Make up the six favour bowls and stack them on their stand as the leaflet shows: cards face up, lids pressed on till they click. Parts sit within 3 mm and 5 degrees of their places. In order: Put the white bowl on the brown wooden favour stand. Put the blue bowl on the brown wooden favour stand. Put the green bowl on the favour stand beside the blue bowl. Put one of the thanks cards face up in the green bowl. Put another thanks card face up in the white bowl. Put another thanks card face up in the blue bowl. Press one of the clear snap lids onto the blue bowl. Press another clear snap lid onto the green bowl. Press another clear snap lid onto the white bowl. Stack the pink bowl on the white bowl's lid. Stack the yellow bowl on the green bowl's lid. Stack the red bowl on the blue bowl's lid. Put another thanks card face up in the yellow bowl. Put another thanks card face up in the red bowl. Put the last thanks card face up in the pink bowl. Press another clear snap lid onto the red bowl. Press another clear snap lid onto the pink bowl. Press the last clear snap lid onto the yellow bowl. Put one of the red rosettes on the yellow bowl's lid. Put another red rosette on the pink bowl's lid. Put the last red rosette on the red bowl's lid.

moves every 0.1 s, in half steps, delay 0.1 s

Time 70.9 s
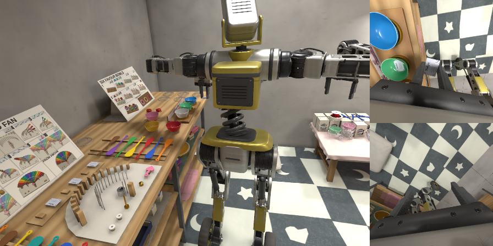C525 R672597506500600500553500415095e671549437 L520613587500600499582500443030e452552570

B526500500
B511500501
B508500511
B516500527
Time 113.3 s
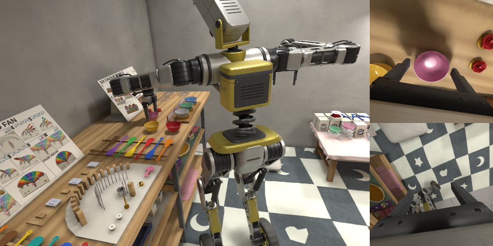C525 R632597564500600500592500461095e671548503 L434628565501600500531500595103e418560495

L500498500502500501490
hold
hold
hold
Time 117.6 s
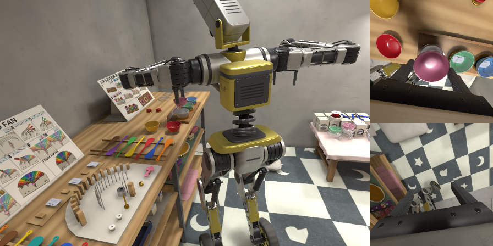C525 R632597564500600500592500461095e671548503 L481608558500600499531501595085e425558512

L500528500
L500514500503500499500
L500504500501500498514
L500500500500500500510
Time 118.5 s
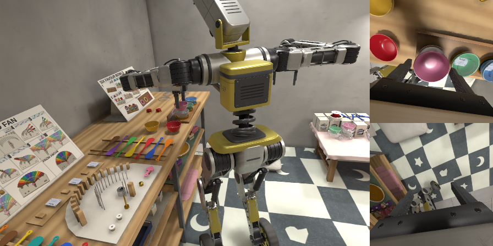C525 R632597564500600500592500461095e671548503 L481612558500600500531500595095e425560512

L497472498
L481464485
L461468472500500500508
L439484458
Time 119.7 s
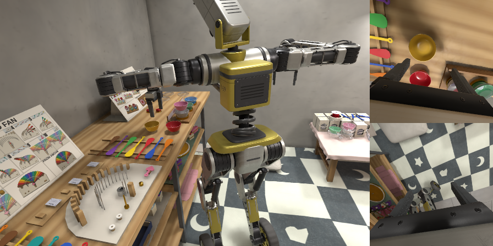C525 R632597564500600500592500461095e671548503 L444613532500600500531500595103e414550467

L466514475
L485506490
L495504497
hold
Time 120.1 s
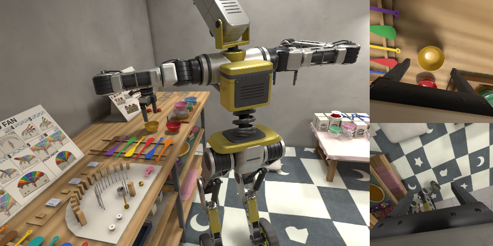C525 R632597564500600500592500461095e671548503 L439615529500600500531500595103e415548462

L500500500
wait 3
L500510500
L498524499
L497544501
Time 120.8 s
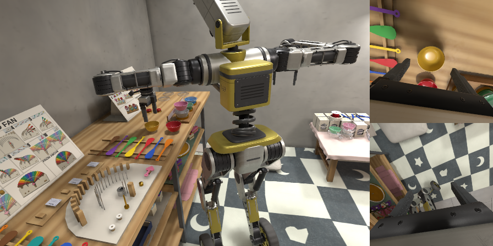C525 R632597564500600500592500461095e671548503 L439617529500600500531500595103e415549462

L499554502
L500544500
L501528498
L500514500
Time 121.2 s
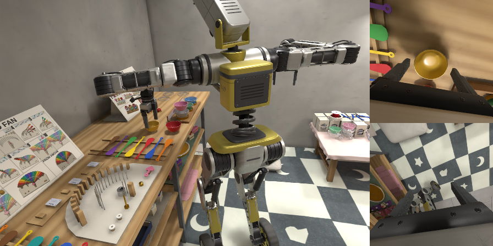C525 R632597564500600500592500461095e671548503 L439626529500600500531500595103e414550464

hold
hold
L500498500500500500490
hold
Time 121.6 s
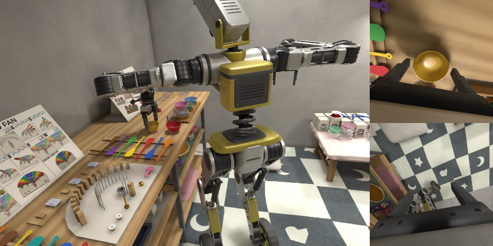C525 R632597564500600500592500461095e671548503 L439627529500600500531500595103e414551464

L500500500
hold
L500500500500500500487
hold
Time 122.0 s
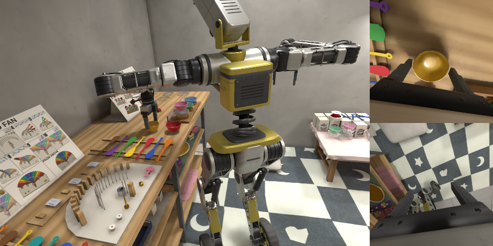C525 R632597564500600500592500461095e671548503 L439627529500600500531500595083e414551464

L500498500
L500490500
L500476500500500500495
L500458500
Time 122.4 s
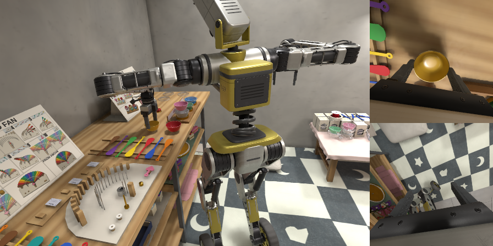C525 R632597564500600500592500461095e671548503 L439626529500600500531500595083e414550464

L500446500
L500452500
L500468500
L500484500
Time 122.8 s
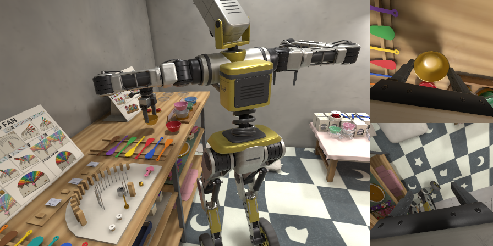C525 R632597564500600500592500461095e671548503 L439616529500600500531500595083e415548462

hold
hold
hold
L510492511
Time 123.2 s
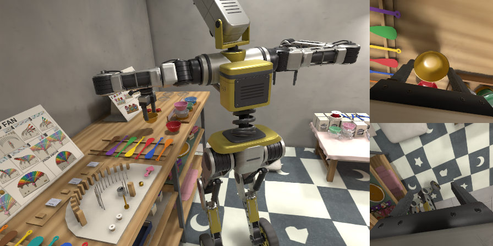C525 R632597564500600500592500461095e671548503 L439615529500600500531500595083e415548462

L522482524
L540466545
L553454561e494516582
L560448573e499510600
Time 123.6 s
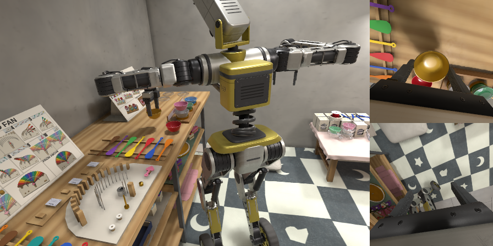C525 R632597564500600500592500461095e671548503 L447608537500600500531500595083e414551473

L563448575
L567456577
L569466581
L572482583
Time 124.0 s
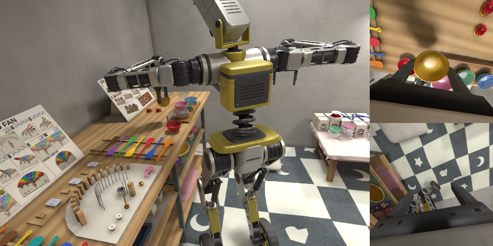C525 R632597564500600500592500461095e671548503 L461599554500600500531500595083e417553497

L574492584
L574498584
L571500585e558494593
L571506582e562496584
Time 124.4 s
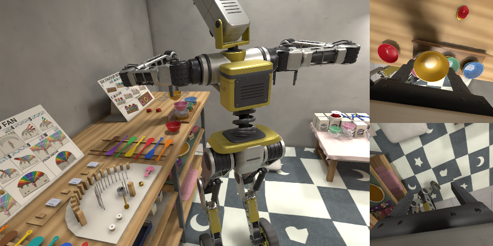C525 R632597564500600500592500461095e671548503 L477598571500600499531501595083e429553519

L567510577
L550514559
L530514539
L512510518
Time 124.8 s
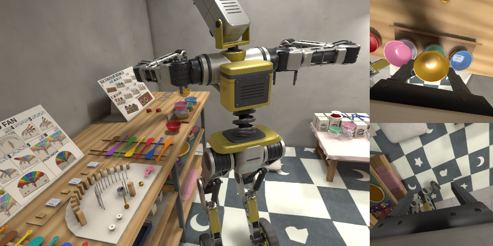C525 R632597564500600500592500461095e671548503 L488600584500600499531501595083e440554531

L504504505
hold
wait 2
L498512499
L497524501
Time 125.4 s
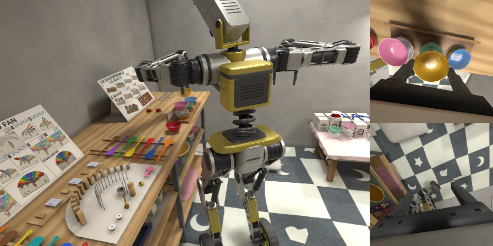C525 R632597564500600500592500461095e671548503 L488601585500600500531500595083e441554531

L497540501
L500548500
L500544500
L500528500
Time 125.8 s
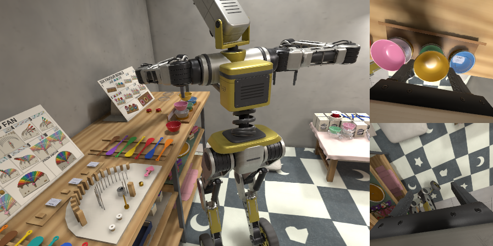C525 R632597564500600500592500461095e671548503 L488609584500600500531500595083e441558530

L500514500
L500504500500500500514
L500500500500500500512
hold
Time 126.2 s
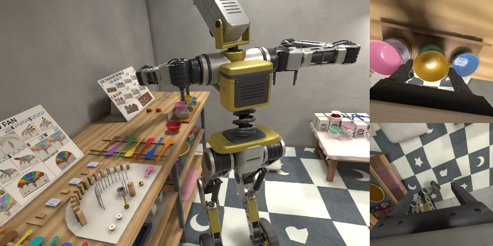C525 R632597564500600500592500461095e671548503 L488612585500600500531500595097e441559530

hold
hold
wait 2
L498484499
L497468493
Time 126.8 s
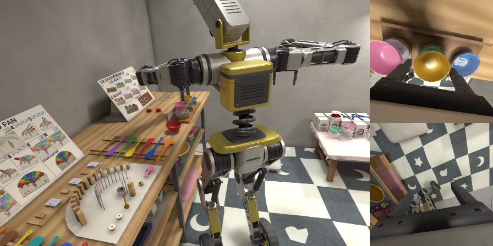C525 R632597564500600500592500461095e671548503 L488612584500600500531500595095e441559530

L492462468501504496500
L486468441498506492508
L477482418495510490500
L475496403494512487500
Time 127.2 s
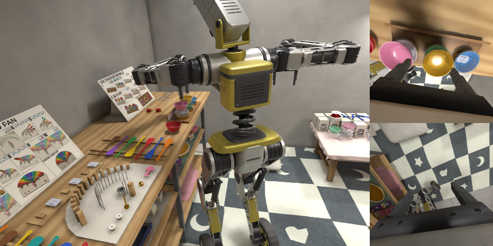C525 R632597564500600500592500461095e671548503 L486604576504600500534499594103e433557522

L475502393493512486500
L471504390493514486500
L471504390493514486500
L473504391493514486500
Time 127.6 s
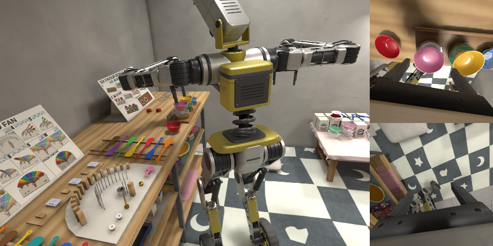C525 R632597564500600500592500461095e671548503 L479605554513599495543499590103e420558503

L473504391492512487500
L473510391492512487500
L475524400492512487500
L477540415492510490500
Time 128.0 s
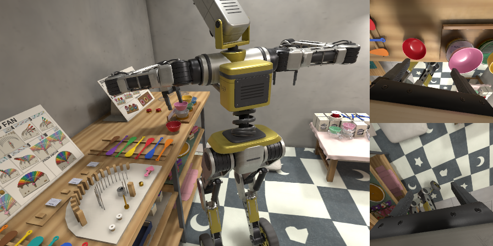C525 R632597564500600500592500461095e671548503 L473606531522597488550499586103e414555480

L486544445494506494500
L495536475498504496500
L499522494
L498508499
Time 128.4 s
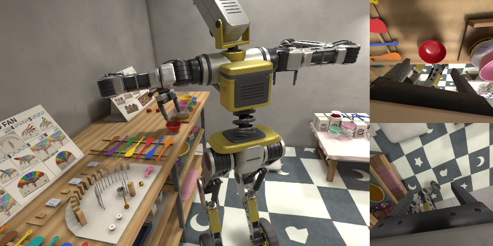C525 R632597564500600500592500461095e671548503 L471614521525595484554499584103e414554473

hold
hold
hold
L499512502499500502500
L497526501
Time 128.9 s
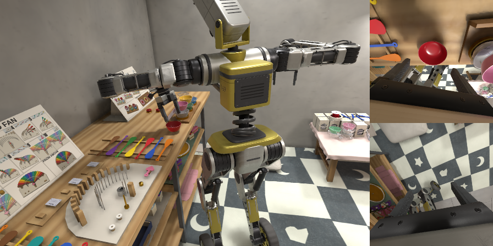C525 R632597564500600500592500461095e671548503 L471615521525595484554500584103e414554473

L498542499
L501552498
L500544500
L500528500
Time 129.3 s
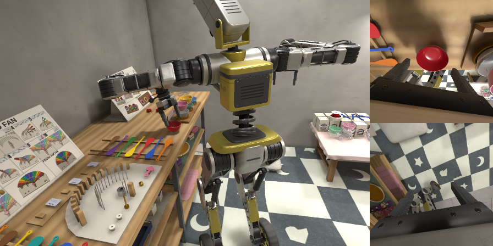C525 R632597564500600500592500461095e671548503 L471624521525595483554500584103e414557474

L500514500502500501500
hold
hold
L500500500500500500489
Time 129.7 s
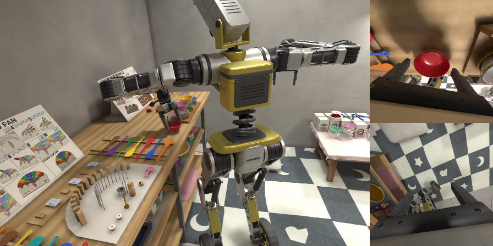C525 R632597564500600500592500461095e671548503 L470627521524596484554500584103e414558474

hold
hold
hold
L500500500500500500488
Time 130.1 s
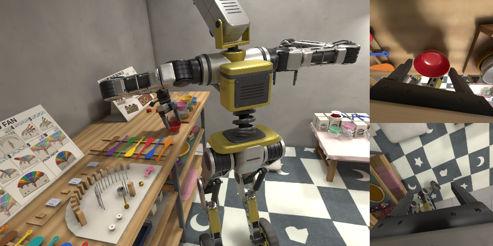C525 R632597564500600500592500461095e671548503 L470627521524596484554500584092e414558474

hold
L500498500
L500488500
L500476500500500500495
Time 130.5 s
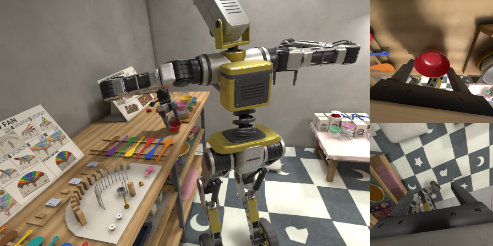C525 R632597564500600500592500461095e671548503 L470627521524596484554500584083e414557474

L500458500
L500446500
L500452500
L500466500
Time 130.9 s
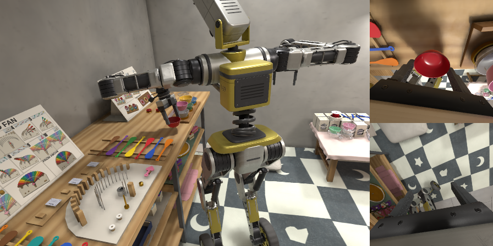C525 R632597564500600500592500461095e671548503 L470617521524596485554500584083e414555473

hold
L500496500
hold
hold
L501484503
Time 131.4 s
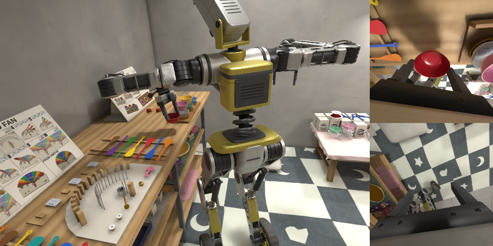C525 R632597564500600500592500461095e671548503 L470614521524596484554500584083e414554473

L502464508500498500500
L510444533500492500500e500492533
L517434559500484500500
L521440581500480500500
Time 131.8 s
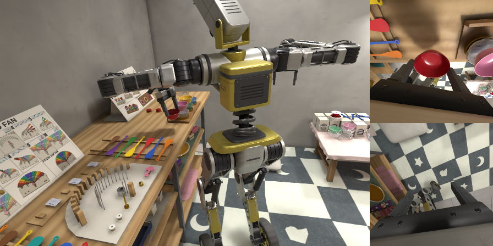C525 R632597564500600500592500461095e671548503 L472606526525596485551500586083e414553479

L525454593498476499500
L530474603498474499500
L531490609500474500500
L531498609502474501500
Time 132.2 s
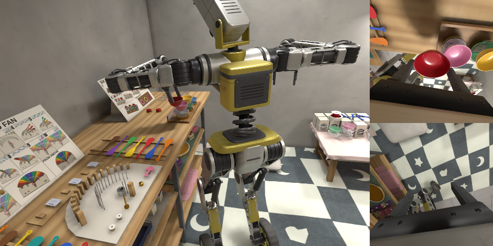C525 R632597564500600500592500461095e671548503 L478597546528595489535501594083e419556499

L530500611503472499500
L530502611503472499500
L530502611502472501500
L529502610502472501500
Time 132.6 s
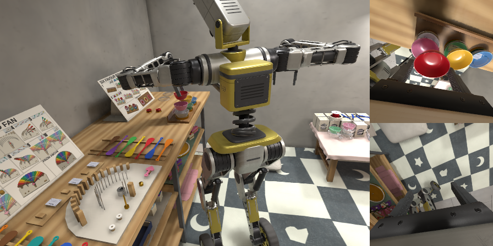C525 R632597564500600500592500461095e671548503 L485597569529595494516501599083e428557517

L528502611503472499500
L528504611503472499500
L528506611502472501500
L528508607502472501500
